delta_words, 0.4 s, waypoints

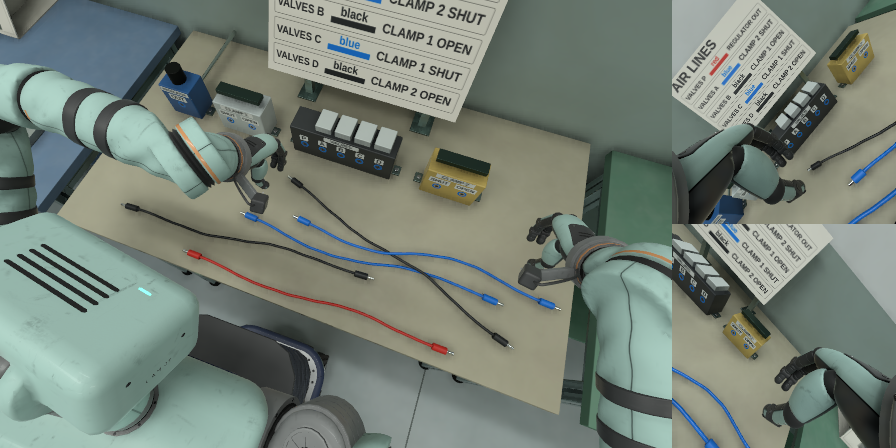R 300 484 149, -1 100 0, 34 0 94, 27, tips 13 19 105, 20 59 105, 5 59 105. L -113 506 293, 0 100 0, -43 0 -90, 27, tips 13 -19 105, 20 -59 105, 5 -59 105. Base. Camera 687, 0 93 37, 100 0 0

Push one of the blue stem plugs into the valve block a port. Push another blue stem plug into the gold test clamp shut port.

R right 69 down 64 near 27 tipaway 0 close 9t500505499i500498500m500497499 L right 22 down 52 near 7 cw 2 close 9t500495499i500502500m500503499 B500500500
